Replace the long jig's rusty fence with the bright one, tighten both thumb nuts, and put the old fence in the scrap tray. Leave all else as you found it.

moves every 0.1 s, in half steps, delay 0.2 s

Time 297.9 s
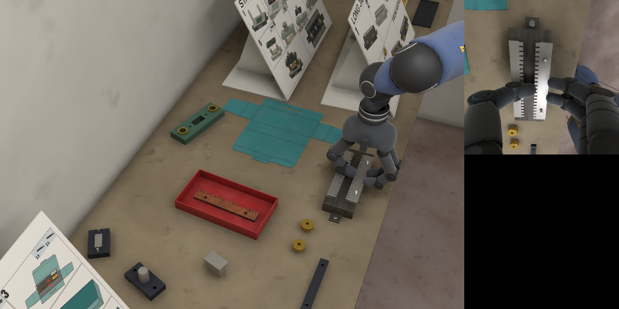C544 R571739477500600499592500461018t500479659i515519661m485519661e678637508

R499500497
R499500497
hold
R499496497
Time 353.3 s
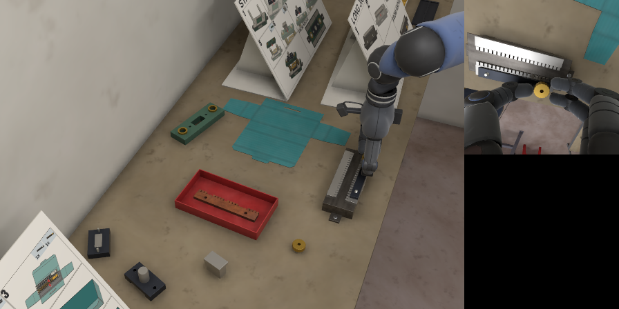C544 R577737489500600500516500599028t500474658i515525660m485525660e685639509

hold
R501498498500498500500
hold
Rm500499500
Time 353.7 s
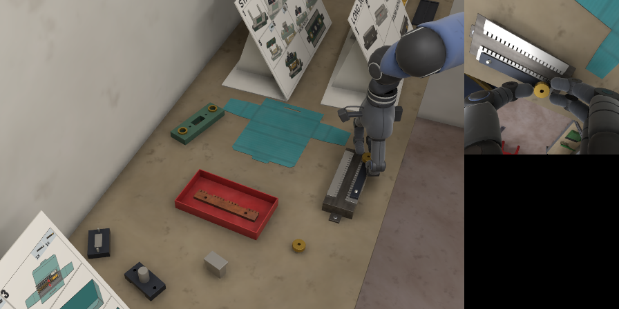C544 R577737489500600500498500600028t500474658i515525660m485525660e686638508

R499496497t500504500i500495500m500495500
hold
Rt500504500m500495500
Rt500498500i500495500m500495500
Ri500495500m500495500
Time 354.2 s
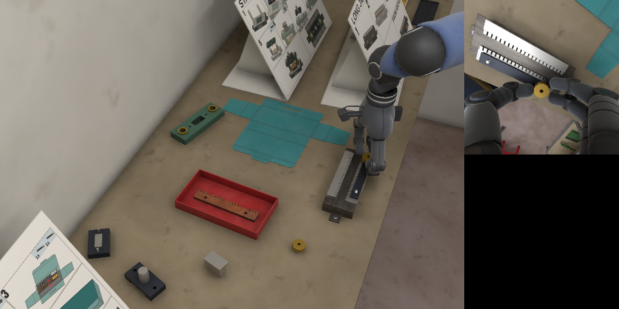C544 R577737489500600500498500600023t500476659i515521660m485522660e686638508

Rm500495500
Ri500501500m500495500
Rt500503499i500499499m500499499
Rt500507498i500496498m500497498
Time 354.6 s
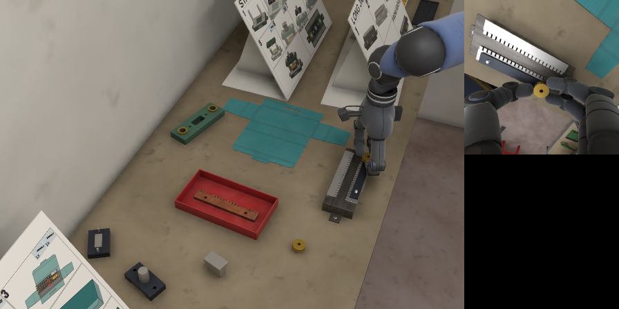C544 R577737489500600500498500600020t500474659i515517660m485517660e686638508

Rt500511496i500492497m500494496
Rt500508497i500494498m500494497
Rt500508497i500493498m500493497
hold
Ri500493497
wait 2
R499498497500514500500
R499498497500528500500
R499498497500536500500e501502503
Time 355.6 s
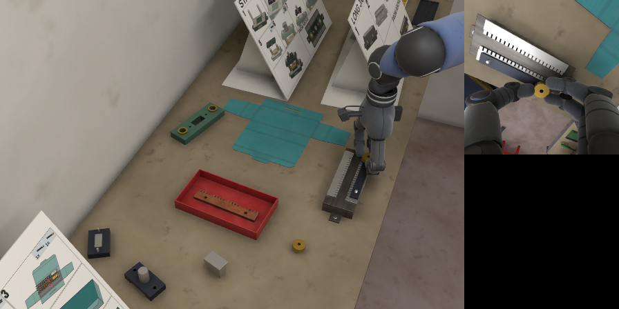C544 R577737489500600500498500600016t500477659i515516660m485515660e686638508

R499498497500542500500
R499498497500548500500t500508496
R499498497500554500500t500509495i500492496m500492496
R499498497501558498500t500510495m500491496e500506504
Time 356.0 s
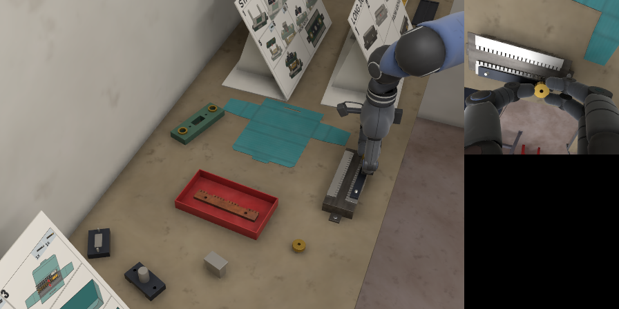C544 R577737489500600500524500597016t500477659i515516660m485516660e686639508

R499498497501562498500t500511495i500491496
R499498497500566500500e500508507
R501498498500568500500
R501498498500572500500
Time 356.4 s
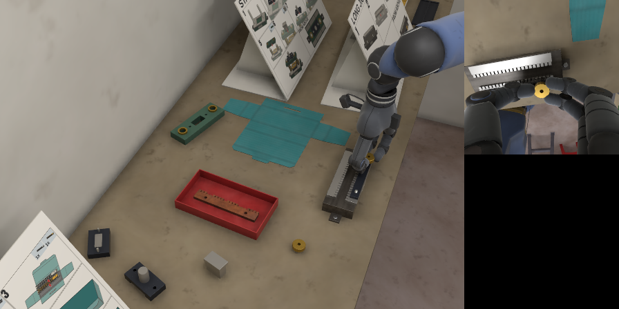C544 R577737489501600500564500577015t500478658i515516660m485515660e685640509

R499498497500576500500e502508508
R499498497500578500500
R499498497500578500500
R501498498500580500500e500508507
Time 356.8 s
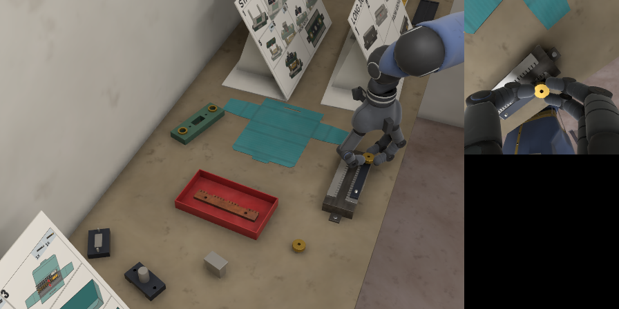C544 R577737489500600499595500531015t500478658i515516660m485515660e685641511

R499498497500582500500
R499498497500582500500
R501498498500582500500e500510507
R501498498501582498500
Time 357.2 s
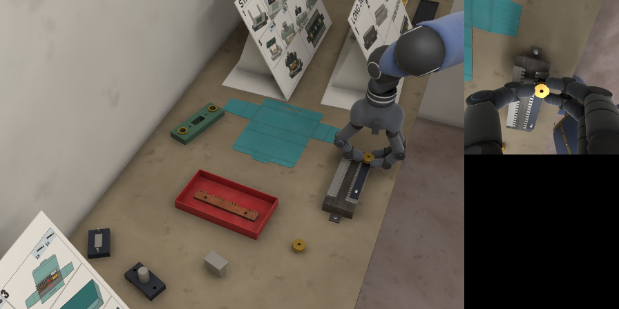C544 R577737489500600500596500470015t500478658i515516660m485515660e684642512

R501498498501582498500e501508506
R501498498500580500500
R501498498500580500500e504510509
R501498498500578500500
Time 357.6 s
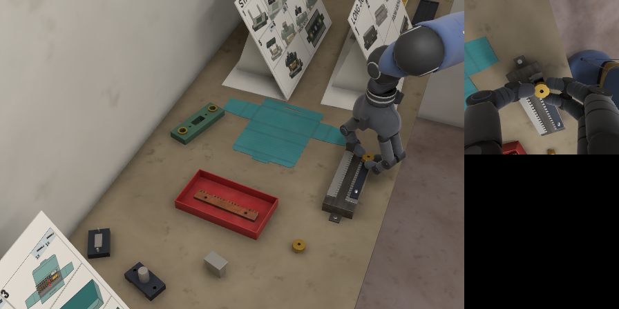C544 R577737489500600500559500419015t500478658i515516660m485515660e684644513

R501498498500576500500e509494494
R501498498500574500500e512482481
R500498496500572500500
R502500497500568500500e505504503
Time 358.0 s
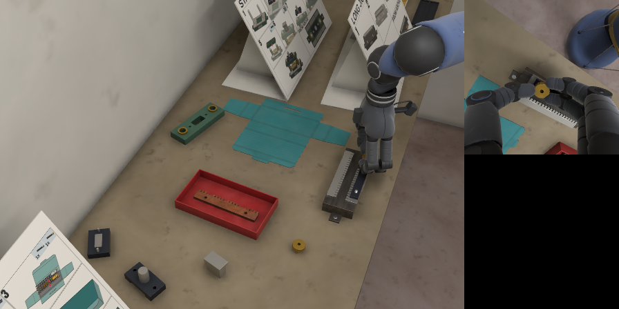C544 R577737489500600499503499400015t500478658i515516660m485516660e684644513

R502500497500564500500
R500498496502558501500
R501498498500554500500e504508505
R501498498500550500500
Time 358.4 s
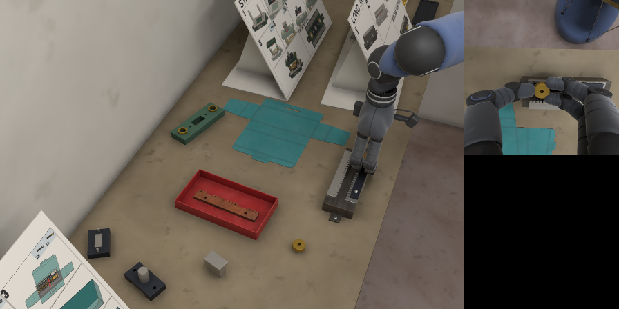C544 R577737488500600500452500412015t500478658i515516660m485515660e684643512

R501498498500544500500
R501498498500538500500
R499498497500532500500
R499498497500518500500
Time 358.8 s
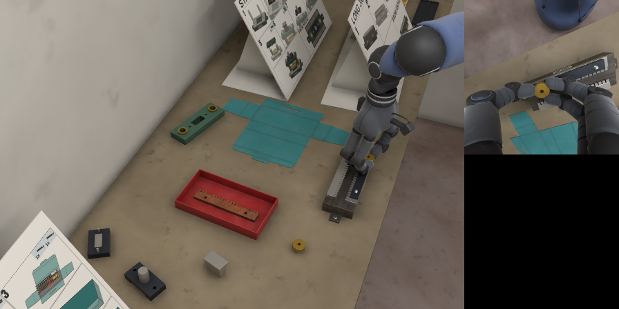C544 R577737488500600500423499437015t500478658i515516660m485516660e685644513

Rt500509495i500492496m500493497
Rt500507497i500493497m500494498
hold
Rt500505497i500495497m500495498
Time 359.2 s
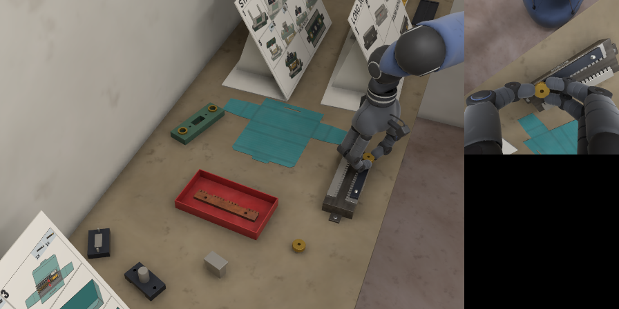C544 R577737488500600500414500449015t500478658i515516660m485516660e684644514

Rt500502499i500498499m500498499
Rt500499500i500501500m500501500
Rt500498500i500502500m500502500
Rt500497500i500503500m500503500
Rt500496500i500504500m500504500
Rt500496500i500507500m500508500
Rt500499500
Rt500501500i500504500m500504499
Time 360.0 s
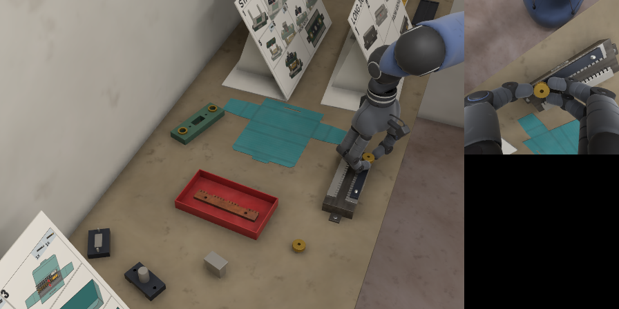C544 R577737488500600500414500449024t500473659i515520660m485520661e684644514

Ri500501500
R501498498500498500500
R501498498500484500500e505496496
R499496497502466501500
